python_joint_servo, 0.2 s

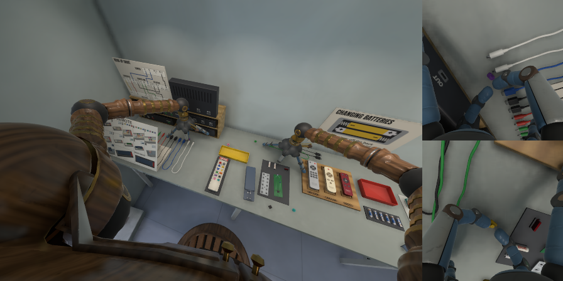R joints 40 77 -111 80 79 -67 -109, 740 -255 10, 0 0 -100, -90 44 0, 17, tips 0 -19 163, 144 0 159, 0 18 163, -146 0 158. L joints 60 79 -111 90 78 -69 59, 674 416 41, -1 0 -100, -91 -42 1, 7, tips 0 13 163, 146 0 157, 0 -13 163, -144 0 159. Torso joints 400. Base. Head 20 52. Camera 109 27 838, 58 21 -79, 34 -94 0
right.servo_j([0.704, 1.337, -1.933, 1.397, 1.382, -1.177, -1.908])
right.gripper.move(0.017)
right.move_thumb(0.000, -0.019, 0.163)
right.move_index(0.144, 0.000, 0.159)
right.move_middle(0.000, 0.018, 0.163)
right.move_ring(-0.146, 0.000, 0.158)
left.servo_j([1.046, 1.384, -1.939, 1.579, 1.369, -1.213, 1.038])
left.gripper.move(0.007)
left.move_thumb(0.000, 0.013, 0.163)
left.move_index(0.146, 0.000, 0.157)
left.move_middle(0.000, -0.013, 0.163)
left.move_ring(-0.144, 0.000, 0.159)
torso.move(0.400)
base.move(0.000, 0.000, 0.000)
head.move(0.349, 0.900)

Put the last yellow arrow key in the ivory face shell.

right.gripper.move(0.010)
right.move_thumb(0.000, -0.014, 0.163)
right.move_index(0.146, 0.000, 0.158)
right.move_middle(0.000, 0.013, 0.163)
left.move_ring(-0.146, 0.000, 0.158)
head.move(0.347, 0.900)
